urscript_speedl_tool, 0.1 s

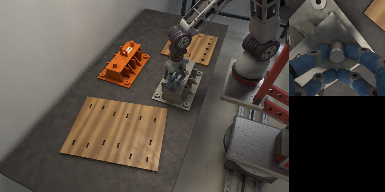R 136 727 724, 0 100 0, -90 0 -45, 16, tips 19 -15 146, 18 16 146, -18 6 143, -18 -6 143. Base. Camera 840, 0 75 66, 100 0 0

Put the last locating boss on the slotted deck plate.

speedl(in_tool([0.000, 0.000, -0.004, 0.00, 0.00, 0.00]), a=5)
rq_move(253)
set_thumb([0.000, -0.057, 0.025])
set_index([0.000, 0.079, 0.034])
set_middle([0.000, 0.030, 0.015])
set_ring([0.000, -0.030, 0.015])
set_base([0.000, 0.000, 0.00])
